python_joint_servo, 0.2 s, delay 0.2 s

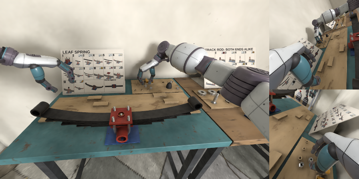R joints 125 27 -80 52 116 -79 -63, 943 -137 50, 0 0 -100, 8 100 0, 28, tips 22 34 153, 33 82 154, 9 82 154. L joints -23 105 70 110 116 -46 -20, 718 298 170, 17 -20 -97, -63 73 -26, 57, tips 21 -19 153, 30 -97 155, 6 -96 155. Torso joints 274. Base. Head -4 31. Camera 269 -6 396, 85 -6 -52, -7 -100 0
right.servo_j([2.183, 0.479, -1.398, 0.909, 2.024, -1.378, -1.096])
right.gripper.move(0.028)
right.move_thumb(0.022, 0.034, 0.153)
right.move_index(0.033, 0.082, 0.154)
right.move_middle(0.009, 0.082, 0.154)
left.servo_j([-0.409, 1.841, 1.225, 1.927, 2.029, -0.800, -0.348])
left.gripper.move(0.057)
left.move_thumb(0.021, -0.019, 0.153)
left.move_index(0.030, -0.097, 0.155)
left.move_middle(0.006, -0.096, 0.155)
torso.move(0.274)
base.move(0.000, 0.000, 0.000)
head.move(-0.070, 0.542)

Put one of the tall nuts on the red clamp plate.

right.servo_j([2.172, 0.486, -1.421, 0.918, 2.036, -1.352, -1.109])
right.move_index(0.034, 0.082, 0.155)
left.servo_j([-0.407, 1.841, 1.226, 1.927, 2.029, -0.801, -0.347])
